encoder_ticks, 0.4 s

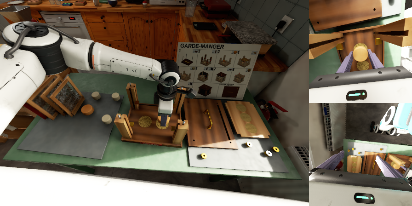R joints 38 107 -6 123 121 -109 32, 260 -404 339, 0 0 -100, 0 100 0, 128. L joints 93 9 -108 91 -87 72 -9, 421 -8 71, 0 0 -100, -100 0 0, 57. Torso joints 407. Base. Head 6 53. Camera 144 7 548, 60 6 -80, 10 -99 0
2477,3261,1984,3452,3421,812,2414,128,3106,2153,816,3089,1056,2868,1946,57,407,0,0,2048,2113,2648

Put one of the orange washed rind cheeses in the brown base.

2464,3264,2002,3446,3426,807,2414,128,3087,2145,786,3077,1039,2833,1947,54,402,0,0,2048,2113,2647
